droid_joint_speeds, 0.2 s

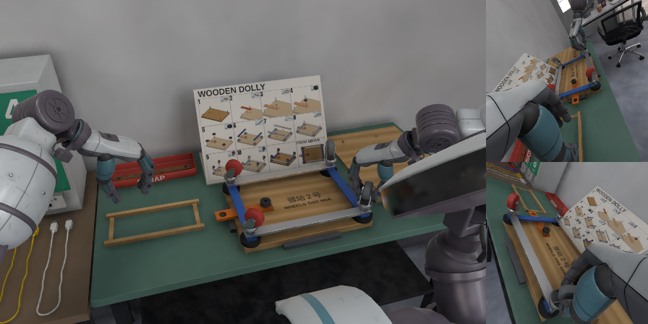R joints 143 66 -103 132 76 -56 37, 617 -162 109, 0 0 -100, 81 58 0, 21, tips 18 37 152, 30 77 154, 6 80 155. L joints 118 77 -61 99 118 -84 -45, 658 433 213, 0 0 -100, -34 94 0, 42, tips 21 -27 153, 29 -90 155, 5 -89 155. Torso joints 278. Base. Camera -89 341 771, 80 -19 -57, -25 -97 -3

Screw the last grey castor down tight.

[-0.02, -0.08, 0.04, 0.14, -0.46, -0.38, 1.02, 0.95, 0.000, 0.000, 0.000, 0.000, 0.000, 0.000, 0.000, 0.000, 0.000, 0.00, 0.00, 0.00, 0.00, 0.00, 0.00, 0.00, 0.65, 0.000, 0.000, 0.000, 0.000, 0.000, 0.000, 0.000, 0.000, 0.000, 0.000, 0.000, 0.000, 0.00]
